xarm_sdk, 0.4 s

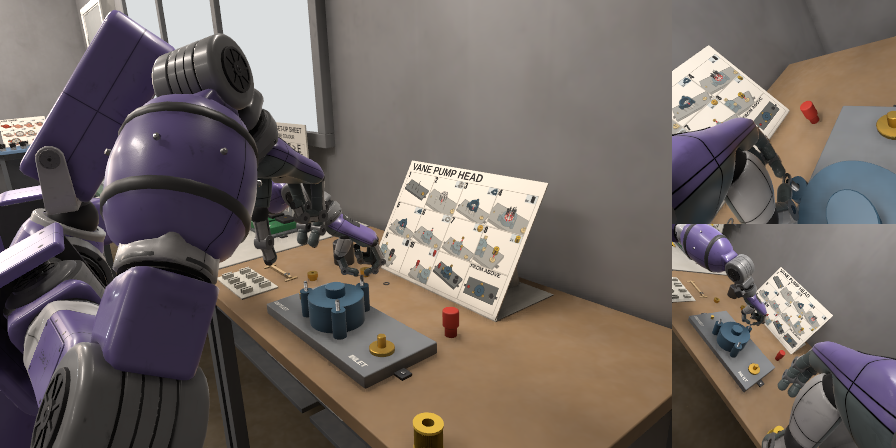R 332 -300 321, 0 0 -100, 91 42 0, 52, tips 15 13 124, 23 80 125, 6 81 125, -10 40 66. L 610 5 97, 1 -3 -100, -86 51 -3, 2, tips 18 -34 106, 18 -58 107, 7 -44 67, -10 -41 59. Base. Camera 121 -829 517, 44 85 -30, 87 -48 -7
right.set_servo_cartesian([332.5, -299.7, 320.8, 179.8, 0.1, 115.1])
right.set_gripper_position(463)
right.move_thumb(15.1, 13.2, 124.4)
right.move_index(23.1, 80.3, 125.4)
right.move_middle(5.7, 80.6, 125.5)
right.move_ring(-9.8, 40.3, 65.8)
left.set_servo_cartesian([609.9, 5.2, 97.0, -178.6, -1.2, -120.4])
left.set_gripper_position(20)
left.move_thumb(17.8, -33.7, 106.1)
left.move_index(18.3, -58.3, 107.5)
left.move_middle(6.6, -43.6, 67.3)
left.move_ring(-9.7, -41.4, 59.4)
base.move(0.0, 0.0, 0.0)

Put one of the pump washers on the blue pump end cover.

right.set_servo_cartesian([332.4, -299.8, 320.9, 179.8, 0.1, 115.1])
right.set_gripper_position(467)
right.move_thumb(15.4, 12.4, 124.5)
right.move_index(23.2, 80.4, 125.4)
right.move_ring(-9.8, 40.7, 65.3)
left.set_servo_cartesian([610.1, 5.2, 100.7, -178.7, -0.7, -120.4])
left.set_gripper_position(3)
left.move_thumb(17.5, -35.9, 104.5)
left.move_index(18.4, -55.8, 106.0)
left.move_middle(6.6, -43.6, 67.0)
left.move_ring(-9.7, -41.4, 60.4)
base.move(0.1, 0.1, 0.0)
